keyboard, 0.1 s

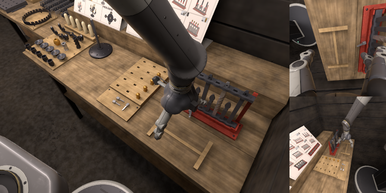R 76 558 330, 0 100 0, 74 0 67, 149, tips 0 -87 176, 30 119 162, 0 85 178, -30 122 159. Base. Camera 668, -5 79 62, 100 6 0

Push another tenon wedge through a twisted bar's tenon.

> a1 f3 s1 q2 z2
